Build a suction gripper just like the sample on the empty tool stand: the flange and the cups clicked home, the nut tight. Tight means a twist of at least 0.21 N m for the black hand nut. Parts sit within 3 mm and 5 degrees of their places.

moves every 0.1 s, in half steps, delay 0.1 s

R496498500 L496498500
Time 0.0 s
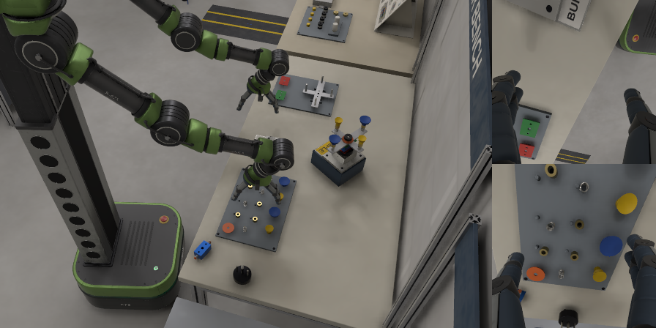C549 R508821488500600500600500496126t500425646i512574647m488574647e444734491 L513821599500600500400500504126t500575645i512426647m488426647e449735602

R496492500e508486500 L496492500e508486500
R496478500e508474500 L496478500e508474500
R496464500e508460500 L496464500e508460500
R496458500e508452500 L496458500e508452500
R496464500e508456500 L496464500e508456500
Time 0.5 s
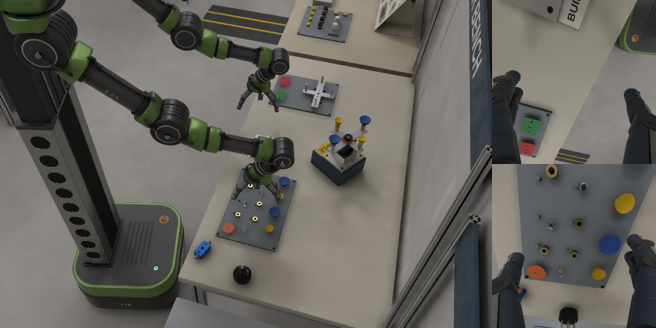C549 R508818488500600500600500496126t500425646i512574647m488574647e444732491 L513818599500600500400500504126t500575645i512426647m488426647e449733602

Re508470500
hold
hold
hold
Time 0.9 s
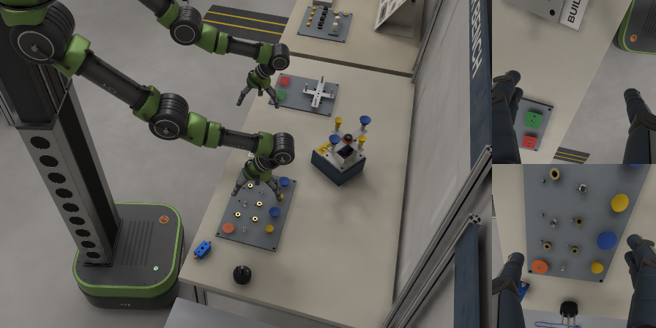C549 R508814488500600500600500496126t500425646i512574647m488574647e444728491 L513814599500600500400500504126t500575645i512426647m488426647e449728602

B502500500
B507502498
B515504496
B524505494
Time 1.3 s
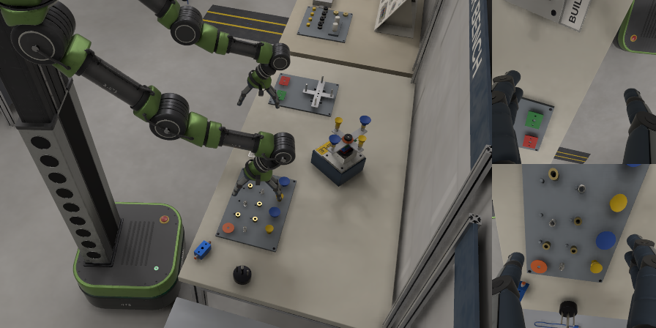C549 R509814488500600500600500496126t500425646i512574647m488574647e445728491 L514814599500600500400500504126t500575645i512426647m488426647e450728602

B532507493
R504502502 B539508491
B545510489
B549510488
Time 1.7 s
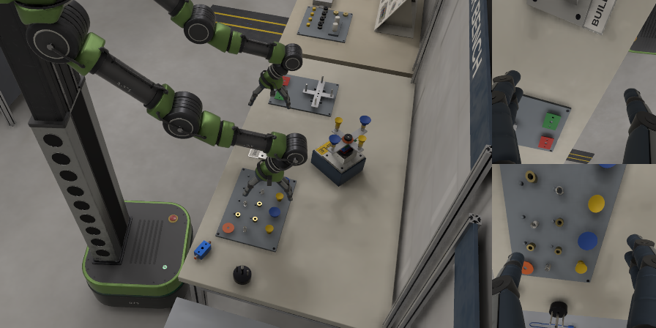C549 R522814487500600500600500493126t500425646i512574647m488574647e461727492 L530814597500600500400500507126t500575645i512426647m488426647e469727602

B550511488
B550511488
B549511488
B547510489
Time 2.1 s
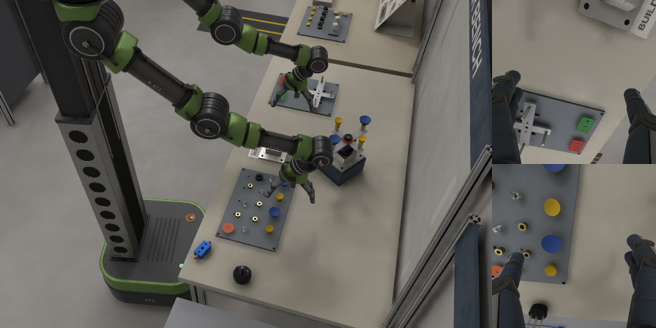C549 R538814485500600500600500490126t500425646i512574647m488574647e474728492 L549814595500600500400500510126t500575645i512426647m488426647e485728602

B542509490
B536507492
B529506493
B521504495
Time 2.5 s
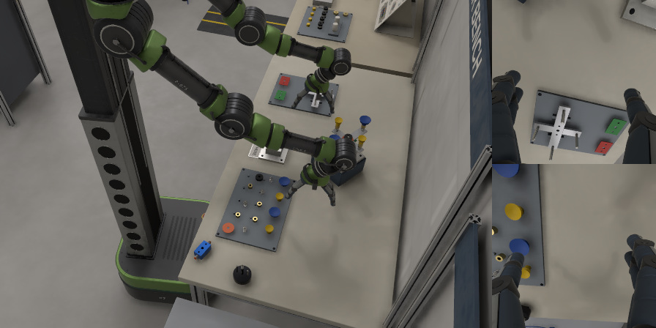C549 R554815483500600500599500487126t500425646i512574647m488574647e490728491 L569815593500600500401500513126t500575645i512426647m488426647e504728601

B512503497
hold
hold
hold
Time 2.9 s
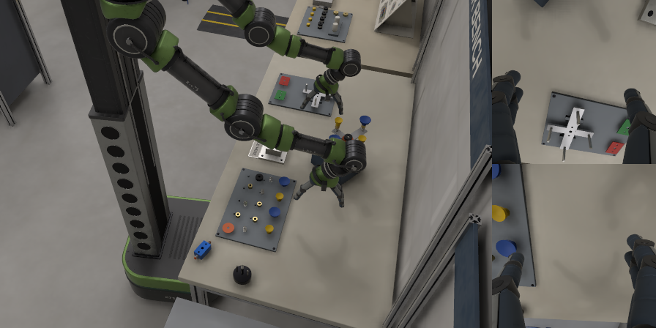C549 R560814482500600500599500486126t500425646i512574647m488574647e495729491 L575814592500600500401500514126t500575645i512426647m488426647e510729601

hold
hold
hold
R513488478498496490500t500507500i500493500m500493500 L520490509494508488500t500492500i500508500m500508500
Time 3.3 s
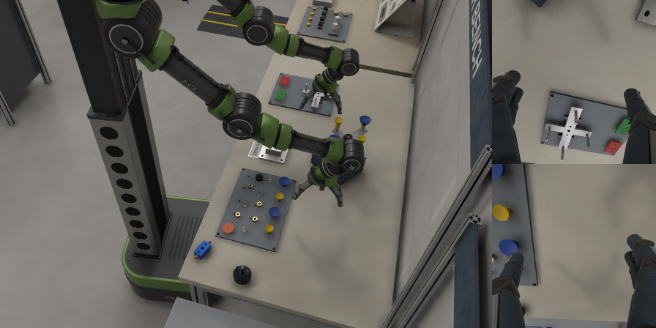C549 R559814482500600500599500486126t500425646i512574647m488574647e496728491 L574814592500600500401500514126t500575645i512426647m488426647e511728601

R521476457498494482500t500512500i500488500m500488500 L540480517489516476500t500488500i500512500m500512500
R526462437497490474500t500511500i500489500m500489500 L553470525485524466500t500489500i500511500m500511500
R524456429495490472500t500511499i500490499m500490499 L557464530485528464500t500489500i500511500m500511500
R520452427493490472500t500511500i500489500m500489500 L557458532487530464500t500489500i500511500m500511500
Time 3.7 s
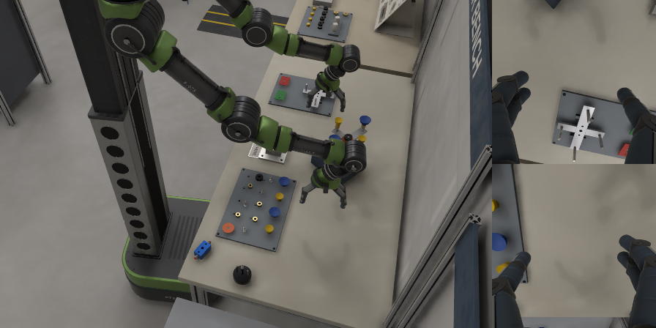C549 R562812477507600499599493489110t500436646i512563647m488563647e493730490 L580812593509599495403510520110t500564646i512437647m488437647e508731602

R516450424493490472500t500511500i500489500m500489500 L555456534489530464500t500489500i500511500m500511500
R508450424491488474500t500512500i500488500m500488500 L549452537493532464500t500489500i500511500m500511500
R498450424491488476500t500504500i500497500m500497500 L543452541495532464500t500500499i500500499m500500499
R488450424489488480500t500516499i500488500m500488500 L535448543499534464500t500491500i500507500m500507500
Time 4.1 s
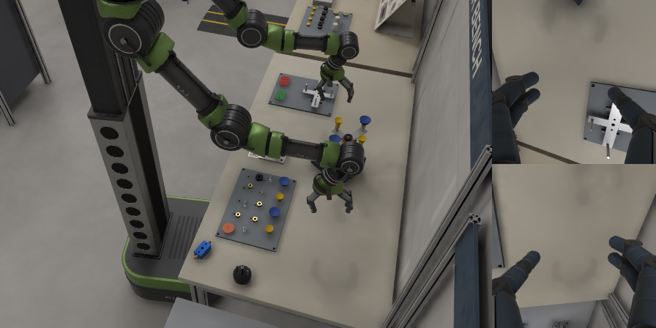C549 R566804465523597497597477495084t500449646i512550647m488550647e486735486 L590806598527595485411531534085t500552646i512450647m488450647e504735606

R478450423488488482500t500502500i500498500m500498500 L527448547501536464500t500497500i500503500m500503500
R468454425486488484500t500515498i500487499m500487499 L517448548505538466500t500495500i500505500m500505500
R460460425486490488500t500496500i500502500m500502500 L511448552507538468500t500490499i500509500m500509500
R450468429486490492500 L501452554511538472500t500477496i500518498m500518498
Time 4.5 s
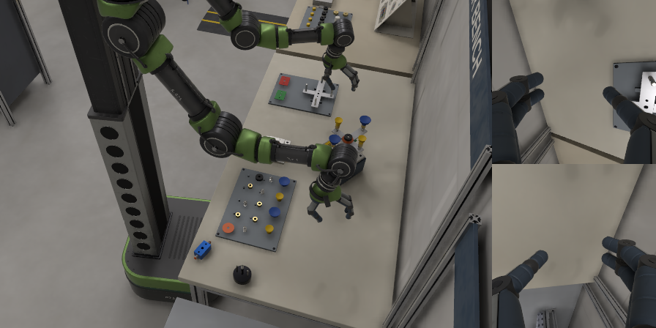C549 R564796453534594493594467504067t500458645i512542647m488542647e479740484 L595797605541588478427547550075t500547646i512454647m488454647e498739609

R444476432488490496500 L492456558515538474500t500501500i500501500m500501500
R434486438488490500500 L484464560519540476500i500495500m500495500
R430494442490490502500 L476470563521540481500i500491501m500491501
R423502448492490506500 L466480565522540485500
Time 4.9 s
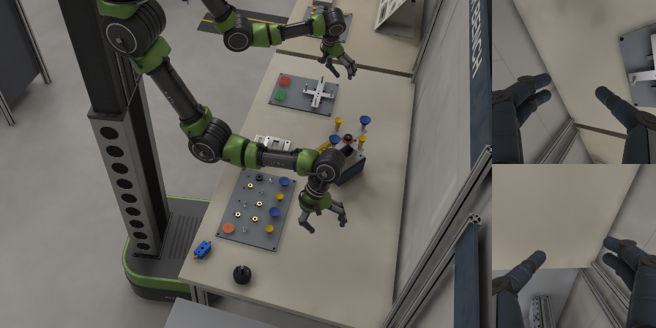C549 R556792441538592489592464512073t500455646i512545647m488545647e471744483 L595790614549583473448552567062t500540645i512461646m488461646e491743612

R421510452494490508500 L460486567524540489500
R419516458496492512500 L450498567526540495500
R417524464496492514500 L444506569528540499500
R417528470498492516500 L438516566528538503500
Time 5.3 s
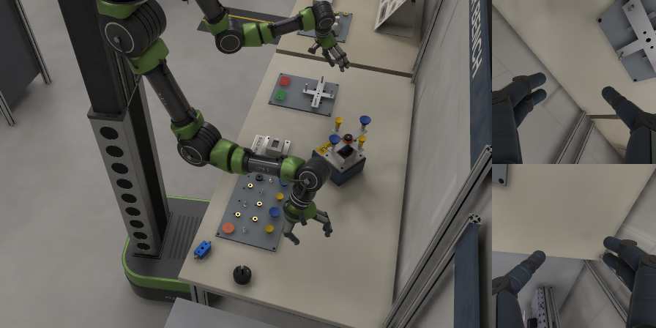C549 R543793433535593488593468518074t500454645i512545647m488545647e464747483 L590787625549583473469545583071t500545646i512457647m488457647e483747615

R417530476500492516500 L434522568530538507500
R417532480502494518500 L428530566530538511500
R416534484502494518500 L422536566530536515500
R416538486503494520500 L418540564528536517500
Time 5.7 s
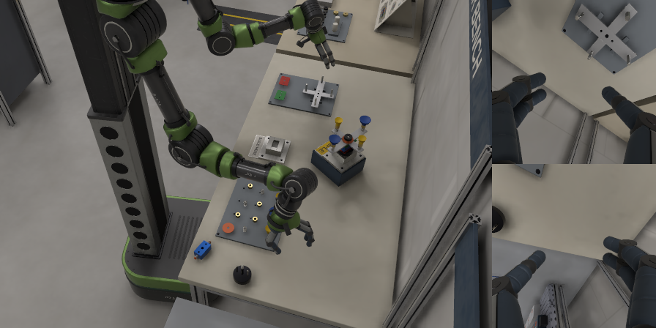C549 R530798429527596489594476522074t500454645i512545647m488545647e458749483 L580791636540588477487531594071t500545646i512457647m488457647e475750616

R418538490505494520500 L416544562527534521500
R416538492505494520500 L414546562527534523500
R416538496507494520500 L412548560527534525500
R416538500507494520500 L408548558525532527500
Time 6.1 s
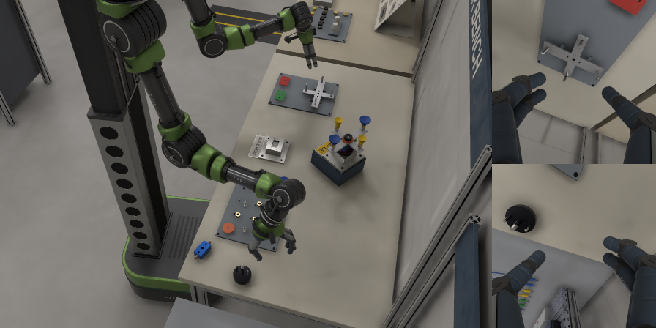C549 R517804427517598492596485525074t500454645i512545647m488545647e453751485 L567798646527595484504515599071t500545646i512457647m488457647e468752616

R416538504509494520500 L406548555523532529500
R416536504509494520500 L407546553523532531500
R420534506509494520500 L411542550521530529500
R442524504 L435530536515522520500
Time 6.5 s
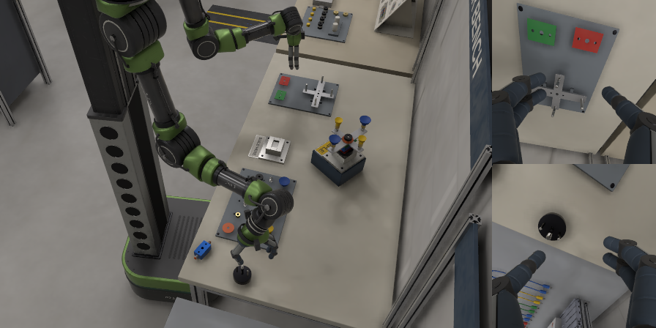C549 R503810427506600497596495528074t500454645i512545647m488545647e448752486 L552806655510599494521504598071t500545646i512457647m488457647e460754615

hold
hold
R496500500500500502500
R498500500 L498500500
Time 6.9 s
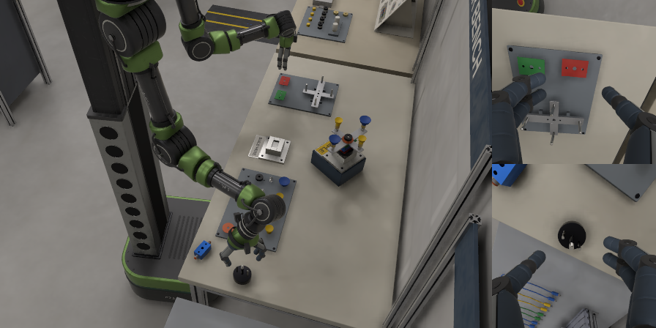C549 R496814427500600500595500530074t500454645i512545647m488545647e446753487 L543810660500600500530500595071t500545646i512457647m488457647e457754614

hold
hold
hold
hold
R496498502 L496498502
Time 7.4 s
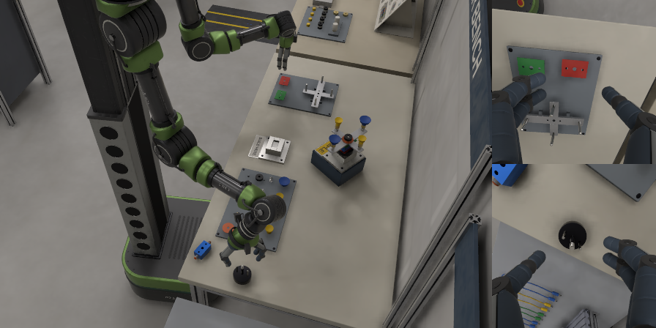C549 R496814427500600500595500530074t500454645i512545647m488545647e446753487 L543810660500600500530500595071t500545646i512457647m488457647e456754614

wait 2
L496498500
hold
L498498500
hold
R496508498500494500500
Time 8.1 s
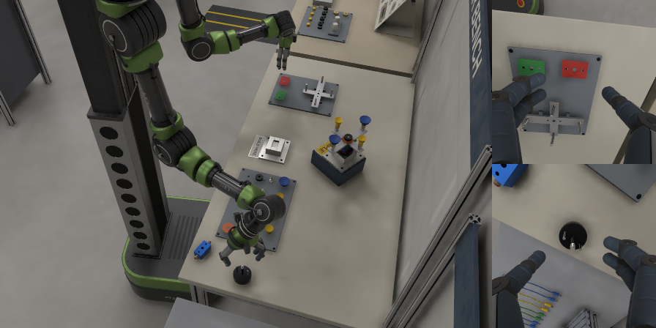C549 R496814428500600500595500530074t500454645i512545647m488545647e446753487 L543810660500600500530500595071t500545646i512457647m488457647e456754614

R496526492500484500500
R494542490500474500500
R494552490500472500500
R496546494500476498500
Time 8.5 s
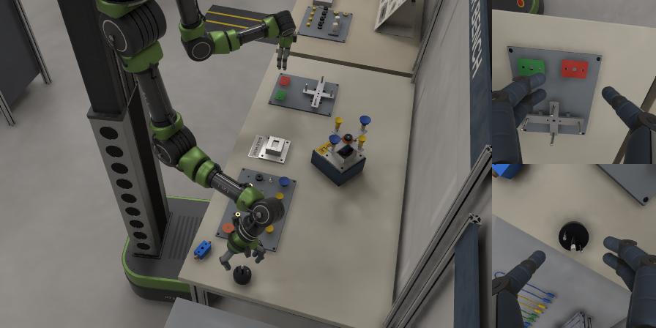C549 R495819426499600500592500540074t500454645i512545647m488545647e445753488 L543810660500600500530500595071t500545646i512457647m488457647e456754614

R496536498
R498522500
hold
hold
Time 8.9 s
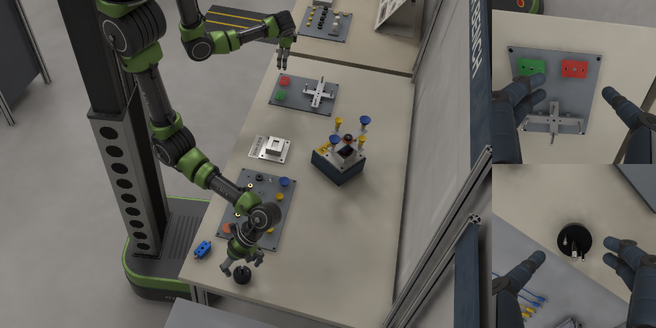C549 R495824426500600500589500546074t500454645i512545647m488545647e445753488 L543810660500600500530500595071t500545646i512457647m488457647e456754614

hold
hold
R498506500500490500500
R498514500500482500500
R498528500500482500500
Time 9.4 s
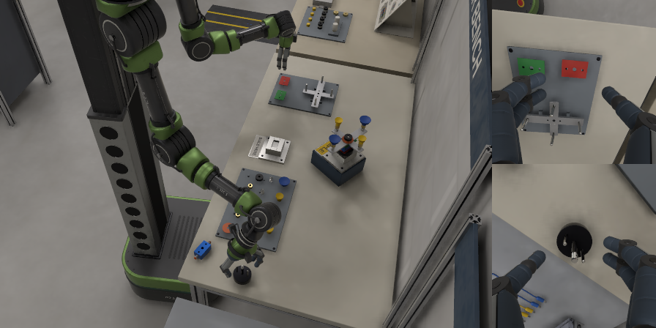C549 R495824426500600500588500548074t500454645i512545647m488545647e445753488 L543810660500600500530500595071t500545646i512457647m488457647e456754614

R498538500
R498540502
R498536500
R498526500
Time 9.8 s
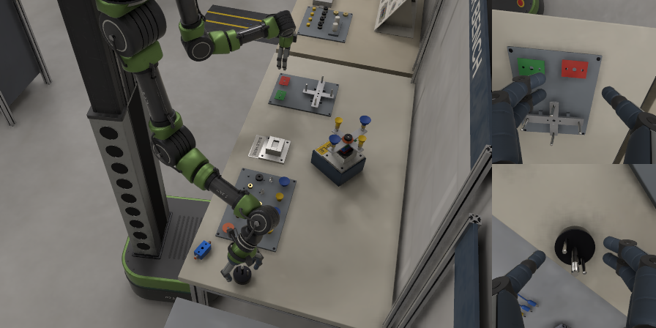C549 R495831426500600501585500553074t500454646i512545647m488545647e445753488 L543810660500600500530500595071t500545646i512457647m488457647e456754614

R498518500
R498512500
R498508500
hold
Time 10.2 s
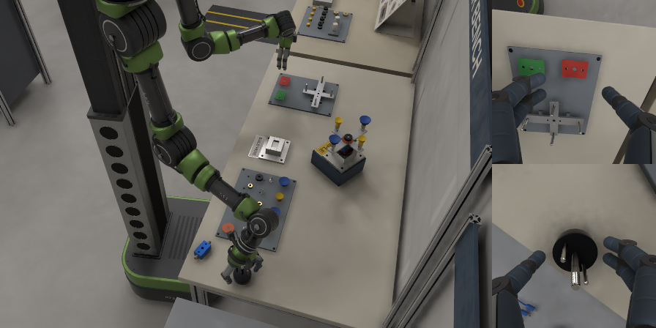C549 R495834426500600500585500553074t500454645i512545647m488545647e446753487 L543810660500600500530500595071t500545646i512457647m488457647e456754614

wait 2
Rt500504500i500496500m500496500
R498500502t500505500
Rt500505500i500495500m500495500
Rt500505500i500495500m500495500
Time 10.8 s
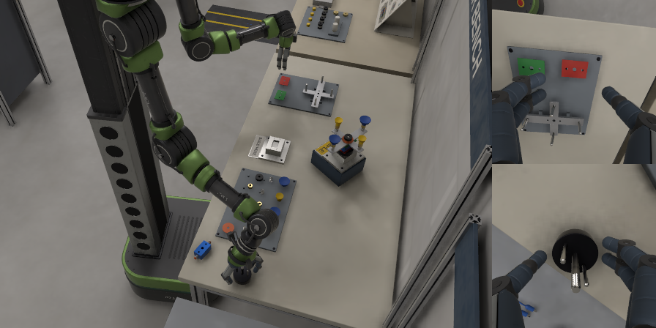C549 R495834426500600500585500553069t500457646i512543647m488543647e446753487 L543810660500600500530500595071t500545646i512457647m488457647e456754614

Rt500505500i500495500m500495500
Rt500505500i500495500m500495500
Rt500505500i500495500m500495500
Rt500505500i500495500m500495500
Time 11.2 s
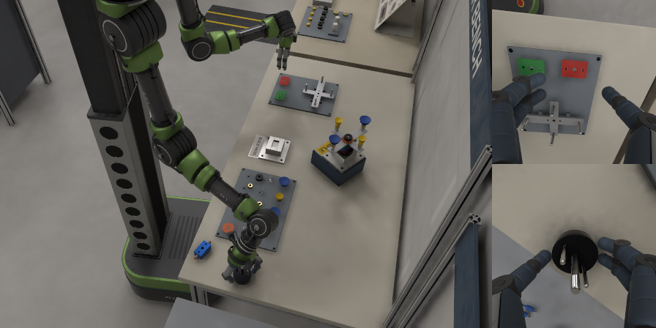C549 R495834426500600500585500553058t500463646i512537647m488537647e446753487 L543810660500600500530500595071t500545646i512457647m488457647e456754614

Rt500505500i500495500m500495500
Rt500499500i500499500m500499500
Rt500513497i500490498m500490498
Rt500527492i500480495m500479495
Rt500536485i500472491m500471491
Rt500534486
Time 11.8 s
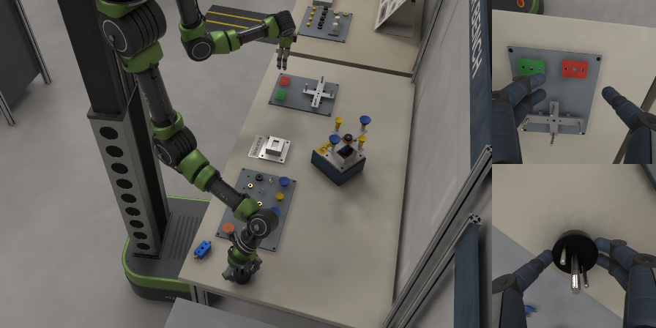C549 R495834426500600500585500553050t500467645i512533647m488534647e446753487 L543810660500600500530500595071t500545646i512457647m488457647e456754614

Rt500534486i500471491m500470491
Rt500533487i500470491
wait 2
R500476506500496500500
R504456518500490500500
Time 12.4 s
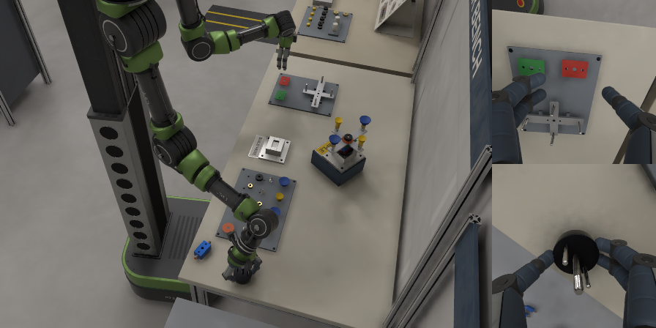C549 R495834426500600500585500553048t500468644i512533647m488534647e446753487 L543810660500600500530500595071t500545646i512457647m488457647e456754614

R511444550498478500500
R520444585500466500500
R525454615500456500500
R528462631500452500500
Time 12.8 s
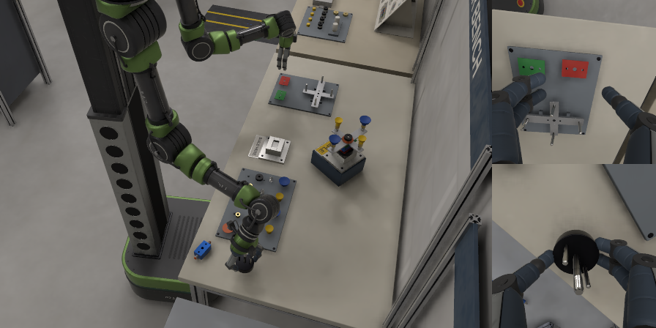C549 R498825437500600500575500566048t500469644i512533647m488534647e440754494 L543810660500600500530500595071t500545646i512457647m488457647e456754614

R530470637500450500500
R532476639500450500500
R532480639502450500500
R532482639502452500500
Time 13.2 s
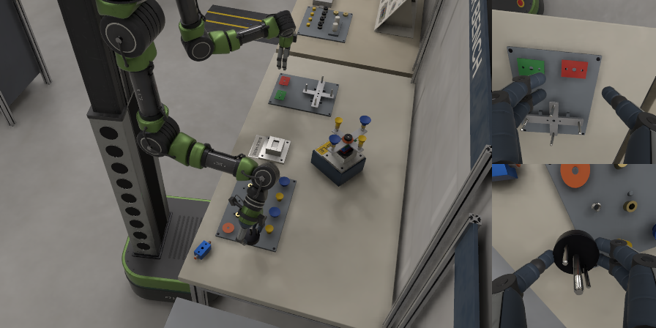C549 R503821456500600499557501582048t500469644i512533647m488534647e433755499 L543810660500600500530500595071t500545646i512457647m488457647e456754614

R532484639502452500500
R532486641502452500500
R534488641502450498500
R534488641504450498500
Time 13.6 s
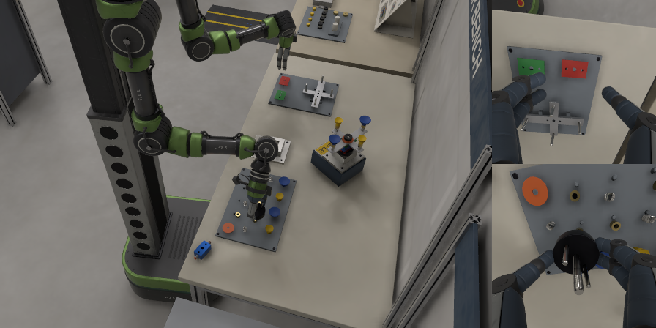C549 R508819478499600499533502594048t500469644i512533647m488534647e429755500 L543810660500600500530500595071t500545646i512457647m488457647e456754614

R534488641504450500500
R534490641502450500500
R534492641502450500500
R532492641502450500500
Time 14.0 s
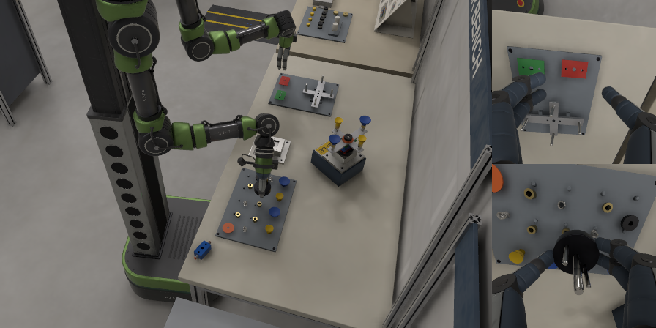C549 R514817501500600499506501600048t500469644i512533647m488534647e430755500 L543810660500600500530500595071t500545646i512457647m488457647e456754614

R532494641502450500500
R534494641502450500500
R534498641502450500500
R534498641502452500500
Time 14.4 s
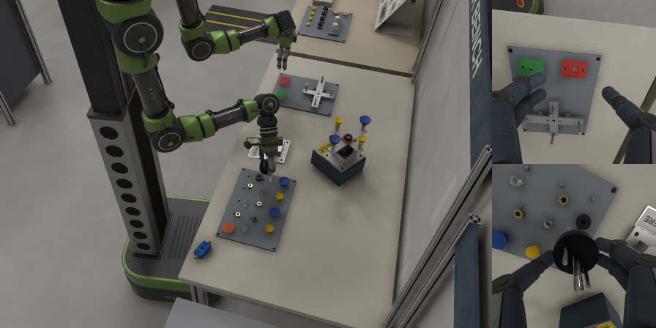C549 R520817523500600499478501598048t500469644i512533647m488534647e437755503 L543810660500600500530500595071t500545646i512457647m488457647e456754614

R532502639502452500500
R532504635502452500500
R529508623502456500500
R525512607502460500500
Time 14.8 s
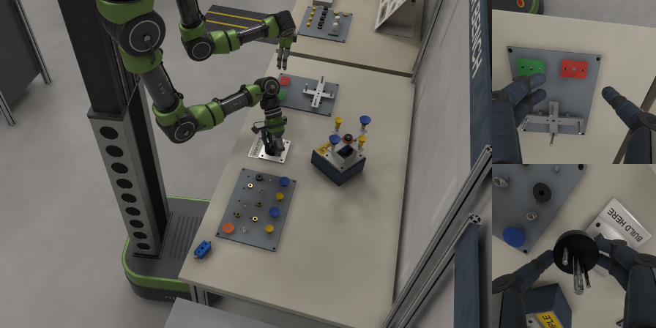C549 R525817545500600499453501588048t500469644i512533647m488534647e446753511 L543810660500600500530500595071t500545646i512457647m488457647e456754614

R520518585504468498500
R514522560502476498500
R507522536502486498500
R504518516
